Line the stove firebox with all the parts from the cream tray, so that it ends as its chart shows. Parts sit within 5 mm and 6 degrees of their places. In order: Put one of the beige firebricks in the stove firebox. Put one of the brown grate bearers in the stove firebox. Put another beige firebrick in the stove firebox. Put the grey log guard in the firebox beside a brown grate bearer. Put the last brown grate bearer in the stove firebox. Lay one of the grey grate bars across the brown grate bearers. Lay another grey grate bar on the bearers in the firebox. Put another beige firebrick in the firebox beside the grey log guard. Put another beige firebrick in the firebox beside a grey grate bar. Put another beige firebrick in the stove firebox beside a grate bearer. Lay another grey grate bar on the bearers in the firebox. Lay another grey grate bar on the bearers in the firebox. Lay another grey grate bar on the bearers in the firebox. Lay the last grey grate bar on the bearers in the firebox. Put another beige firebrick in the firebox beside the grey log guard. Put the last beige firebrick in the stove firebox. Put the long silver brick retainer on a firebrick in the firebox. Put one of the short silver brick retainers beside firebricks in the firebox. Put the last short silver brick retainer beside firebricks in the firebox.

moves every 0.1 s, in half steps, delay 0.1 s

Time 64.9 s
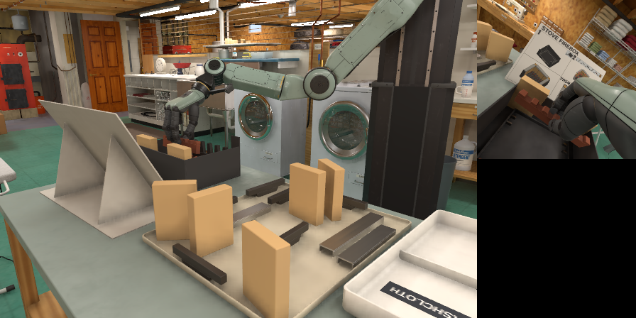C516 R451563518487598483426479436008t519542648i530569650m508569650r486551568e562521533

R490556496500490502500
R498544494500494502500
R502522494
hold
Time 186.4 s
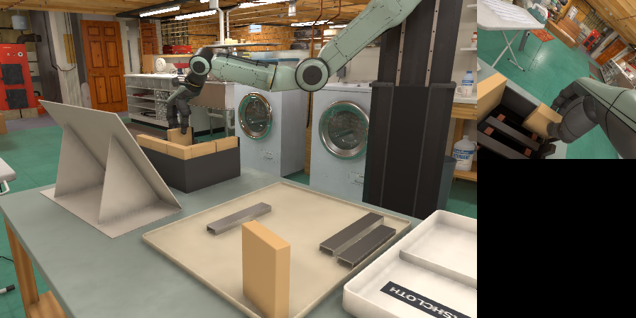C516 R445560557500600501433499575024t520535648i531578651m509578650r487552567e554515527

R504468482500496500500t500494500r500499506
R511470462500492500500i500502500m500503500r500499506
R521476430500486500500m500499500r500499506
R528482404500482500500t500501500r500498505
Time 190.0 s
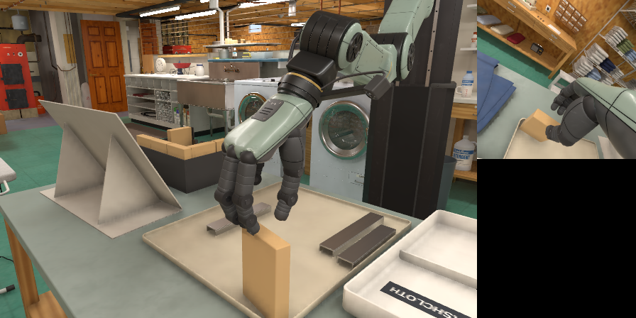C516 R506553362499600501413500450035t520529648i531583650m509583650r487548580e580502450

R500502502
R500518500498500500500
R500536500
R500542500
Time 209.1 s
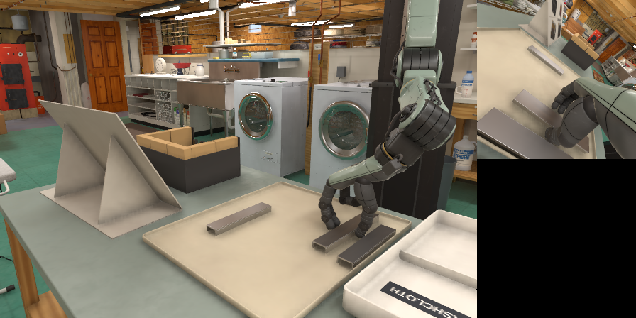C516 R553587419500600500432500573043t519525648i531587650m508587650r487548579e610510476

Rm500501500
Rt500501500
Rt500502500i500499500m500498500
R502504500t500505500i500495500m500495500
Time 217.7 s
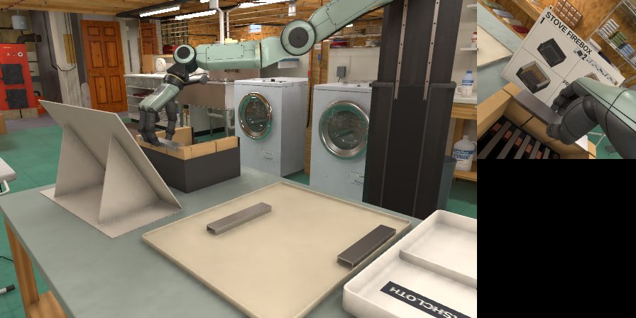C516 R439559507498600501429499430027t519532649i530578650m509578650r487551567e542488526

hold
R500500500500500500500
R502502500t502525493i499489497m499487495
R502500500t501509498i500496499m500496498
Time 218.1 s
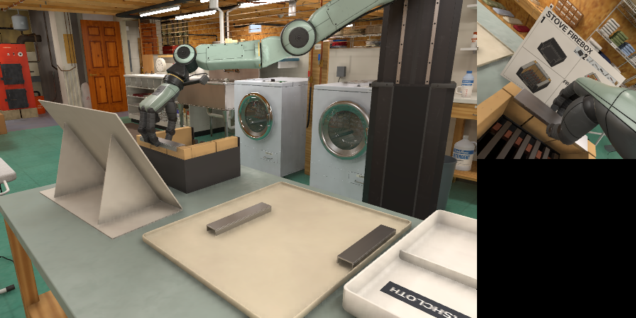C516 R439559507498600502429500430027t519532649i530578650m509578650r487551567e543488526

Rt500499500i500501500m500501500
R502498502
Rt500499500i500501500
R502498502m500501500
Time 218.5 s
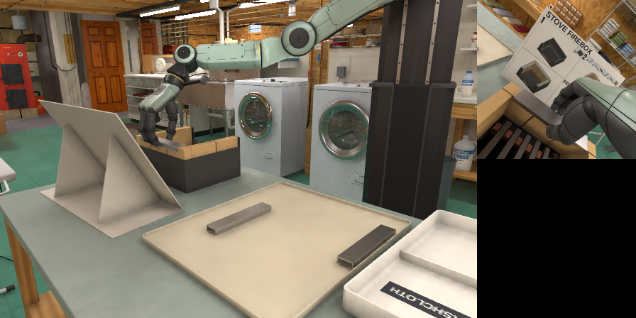C516 R439559508498600502429500430031t519530649i531580650m509580650r487551567e543489526

R502496500t500498500i500503500m500502500
R500492500t500495500i500506500m500507500r500499504
R500488500t500496500i500507500r500497507
R500480500t500498500i500503500m500504500r500498509
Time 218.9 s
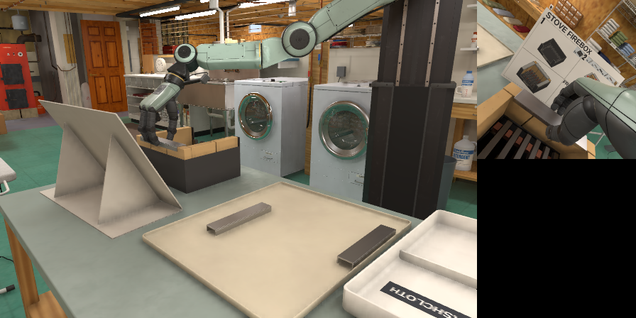C516 R439558508498600502429500430035t519528649i531583650m509582650r487551568e543489526

R502472498500502500500r500499507
R508468488500506500500m499499500r500500505
R516470476500512500500i500499500r500500503
R527480464500522498500
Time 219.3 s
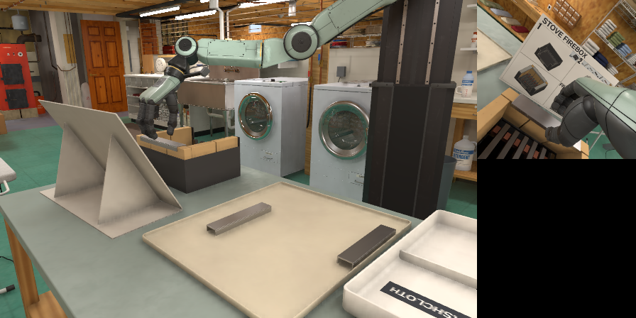C516 R440552507498600502428499431041t519526649i531586650m509586650r487549577e545492525

R535490453500528498500t500501500r500500501
R539496447500530500500
R545500439500536500500
R555506427500544498500
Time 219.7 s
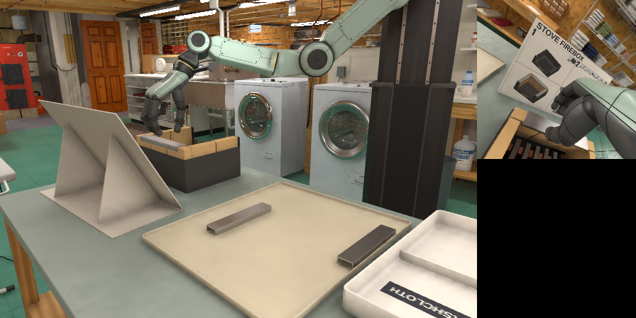C516 R447549497498600502415499447040t519526649i531586650m508586650r487549579e556505518

R561512417500548498500
R561520415500548498500
R559526419500548500500
R559532421500548500500
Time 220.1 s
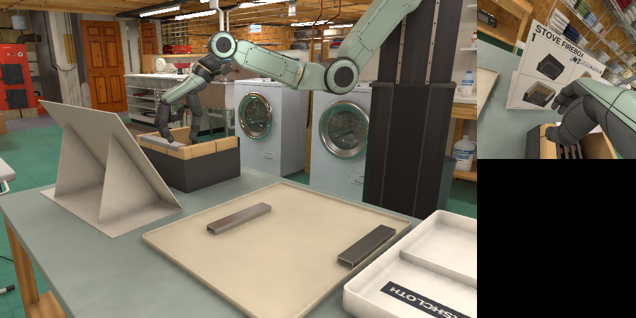C516 R460551481499600502402500480040t519527649i531586650m508586650r487549579e570516508

R559538423500548498500
R559540423500550498500
R563540423500550500500
R565542423500550500500
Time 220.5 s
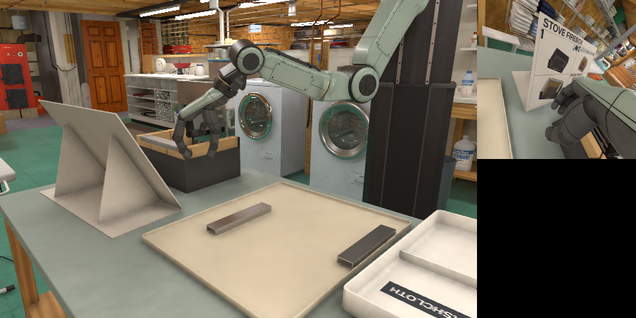C516 R473559464500600501402500518040t519527649i531586650m508586650r487549579e580520497

R565546421500552500500
R563546421500552500500
R561550425498550498500
R557554435498544498500
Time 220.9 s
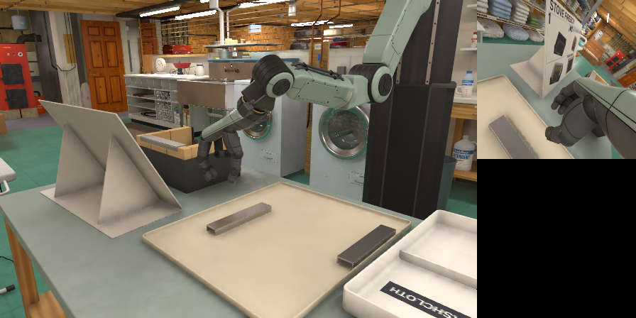C516 R488569447499600501417499555040t519527649i531586650m508586650r487549579e584519486

R541550457500530500500
R520540476500516500500
R508522492
R502504498
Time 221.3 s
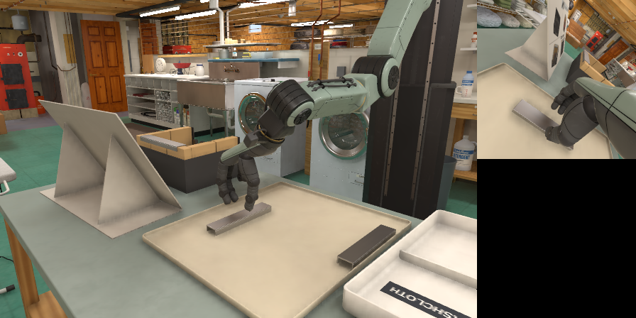C516 R497580437499600501433499574040t519527649i531586650m508586650r487549579e583514476

R500500500500500498500
hold
hold
R500512496t500498500i500502500m500502500
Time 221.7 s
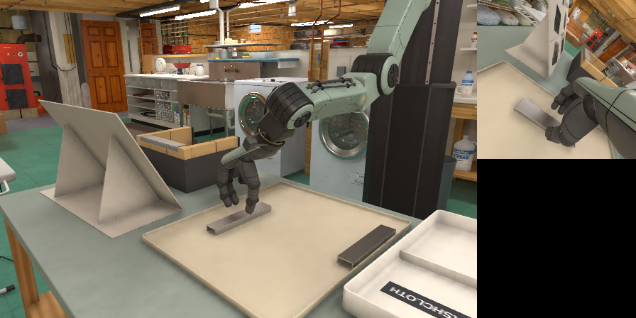C516 R497581436500600501433500574040t519527649i531586650m508586650r487549579e583513475

R500526494
R500530496
R500526498
R500516500
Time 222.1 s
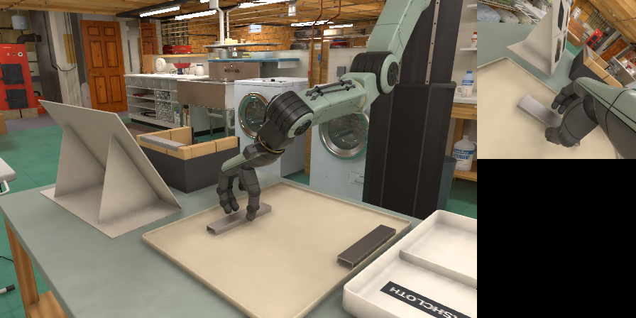C516 R497585435500600501433500574043t519525649i531587650m508587650r487549579e582512474

hold
hold
hold
hold
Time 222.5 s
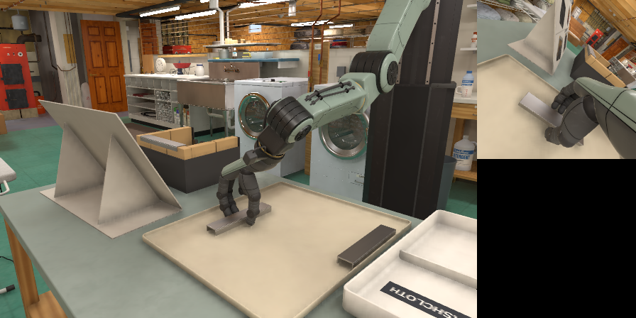C516 R497587435500600500433500574044t519525649i531587650m508587650r487549579e582512474

Rt500505500i500496500m500496500
Rt500506500i500495500m500495500
Ri500495500m500495500
Rt500506500i500495500m500495500
Rt500505500i500495500m500495500
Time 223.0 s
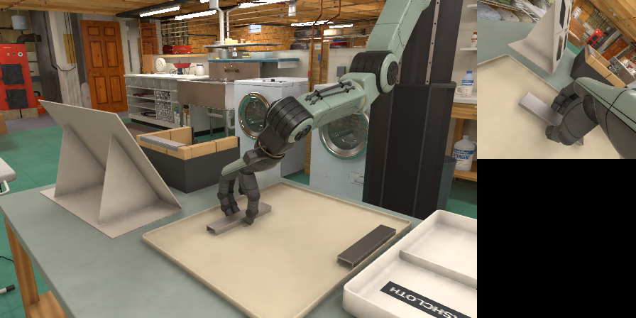C516 R497587435500600500433500574034t519529649i531583650m508583650r487549579e582512474

Rt500505500i500495500m500499500
R502502502t500506499i500497500m500497499
Rt501519495i499492498m500492497r500500498
Rt503530490i498486496m500486495r500500496
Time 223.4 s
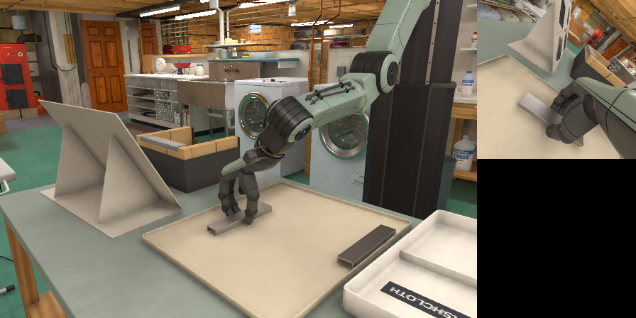C516 R498587436500600500433500574030t520531649i531580651m508580650r487549579e582512474

R500502500t503533488i498484495m499484494
Rt503533488i497482494m499483493r500500497
Rr500500497
R500498500r500500497
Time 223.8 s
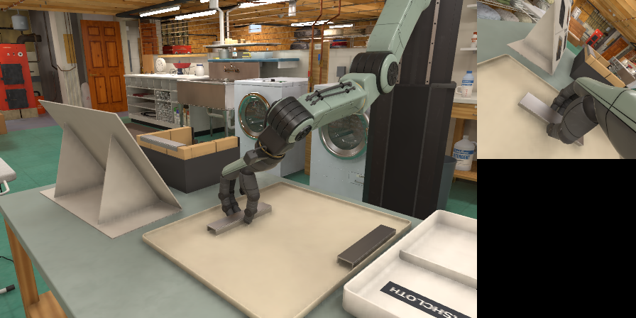C516 R498587436500600500433500574027t519534649i531579650m508580650r487549575e582512474

R500496500r500501497
R500488500r500501497
R500478500
R500468500r500501497
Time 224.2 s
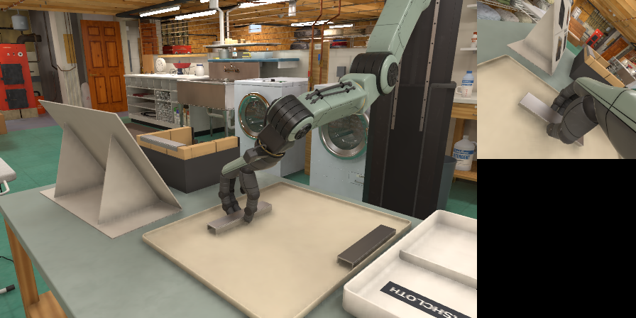C516 R498586436500600500433500574027t519534649i530579650m508579650r487550571e582512474

R500460500
R500472500
Rr500501498
hold
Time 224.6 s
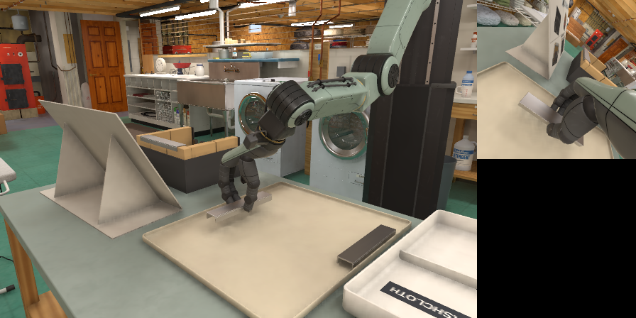C516 R498580436500600500433500574027t519534649i530579650m508579650r487551569e583513475

hold
R494476514
R485452532500500502500
R471444560
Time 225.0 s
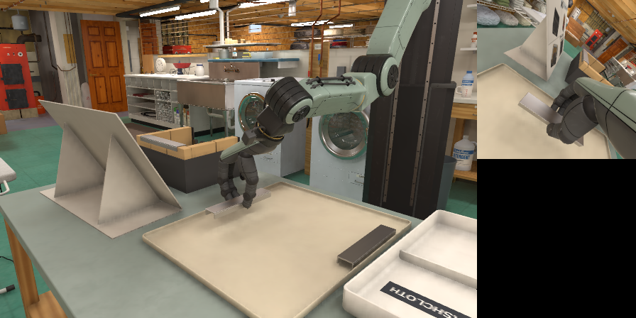C516 R496576438500600500433499574027t519534649i530579650m508579650r487551567e583514476

R459444585502500502500
R452442597502500504500
R450442603502500504500
R448444603504500504500
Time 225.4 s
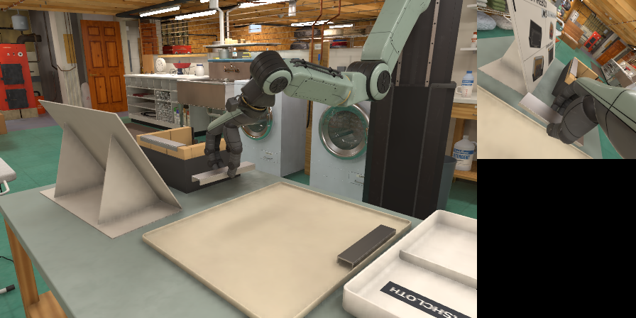C516 R487564457497600501433498574027t519534649i530579650m508579650r487551567e582517485

R448448603504500506500
R444452605504500506500
R442456609504500506500
R442464611
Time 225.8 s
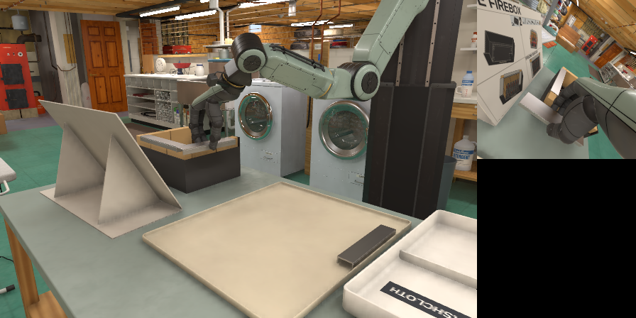C516 R474553480494600503433494574027t519534649i530579650m508579650r487551567e578518494

R442472613502500504500
R440478611502500506500
R440482609502498508500
R438486611502498508500
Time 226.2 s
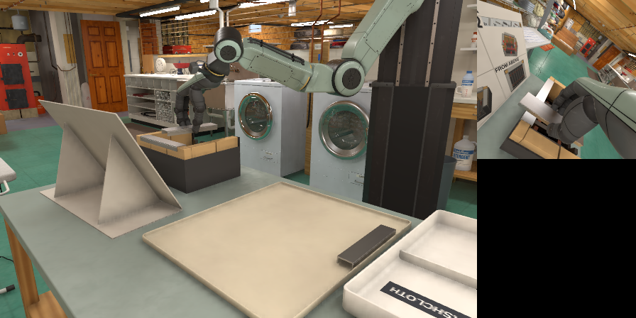C516 R461547505491600504432491573027t519534649i530579650m508579650r487551567e571516503

R438490611502500506500
R438492613502500506500
R440496611502498506500
R446504601502498506500
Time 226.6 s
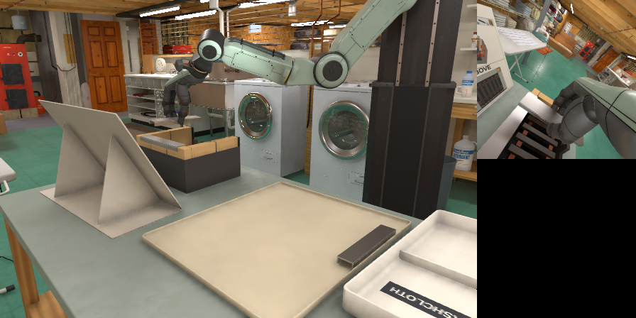C516 R446545530487599505432488572027t519534649i530579650m508579650r487551567e563511513

R457510585502500508500
R471522556
R486530526
R494520506
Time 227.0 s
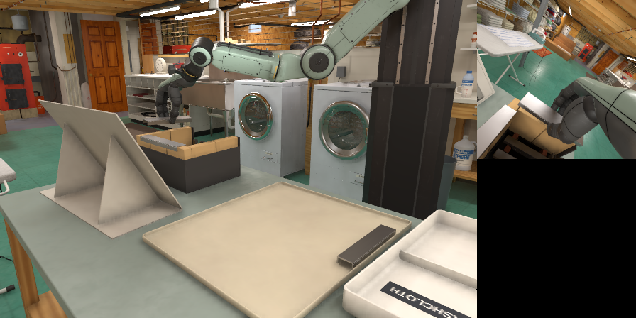C516 R437549547485599505432486572027t519534649i530579650m508579650r487551567e556506522

hold
R502498498
hold
R502502500500500502500
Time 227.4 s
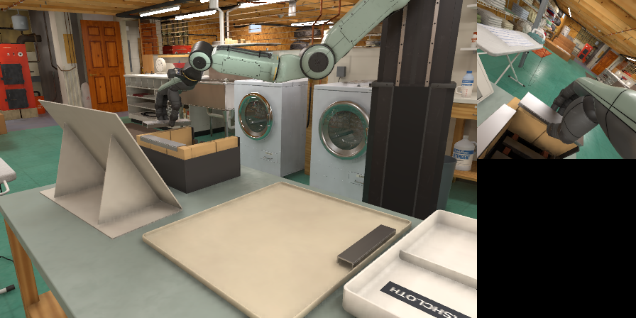C516 R437551547484599506432485572027t519533649i530579650m508579650r487551567e556505522

R502510500504500506500
R504518500506502508500
R504514498506502502500
R504508500506500496500
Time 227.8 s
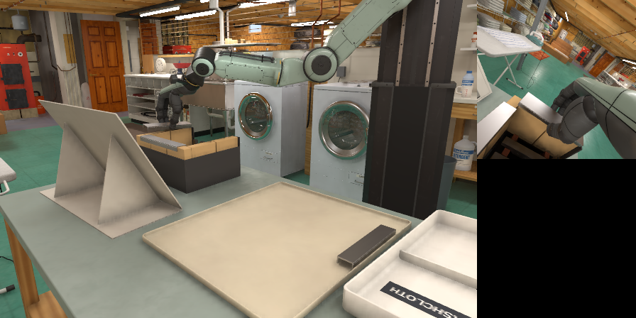C516 R437554548480598508434480572027t519533649i530579650m508579650r487551567e558507522

R502506500508500492500
R500508500508500490500
R494502502
R490500504500500496500
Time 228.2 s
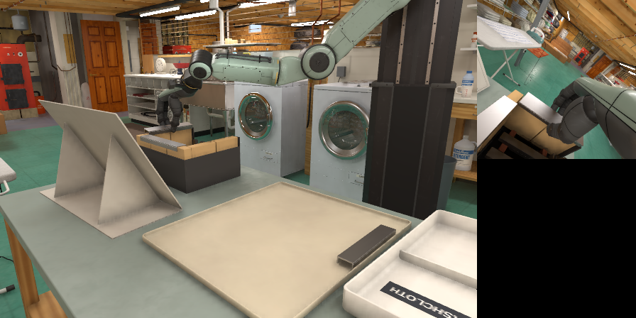C516 R438556548486598514432480571027t519533649i530579650m508579650r487551567e556505520

R492502506492500490500
R492504506482500484500
R494510506480500484500
R498512506486500488500
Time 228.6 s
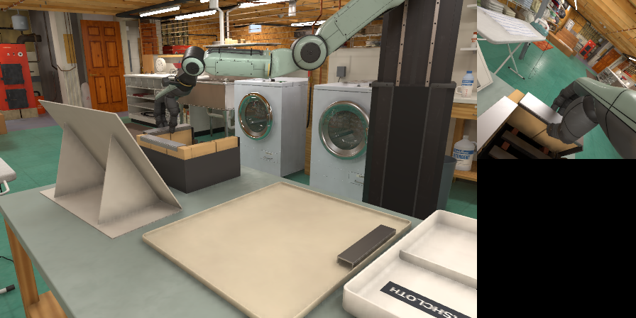C516 R436557549495600505431493572027t519533649i530579650m508579650r487551567e550499522

R502506502492500494500
hold
R502500500
hold
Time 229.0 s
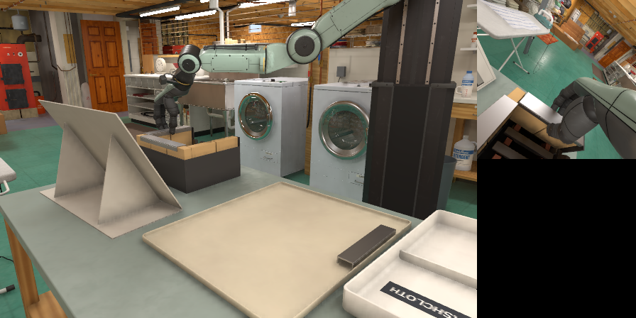C516 R436559549499600500431499572027t519533649i530579650m508579650r487551567e547494524

Rt501525492i499487496m500488496
Rt500509498i500496499m500496499
Rt500499500i500501500m500501500
R500498500
Ri500501500m500501500
R500498500t500500499i500501500m500501500
R502496500t500498500i500503500m500503500
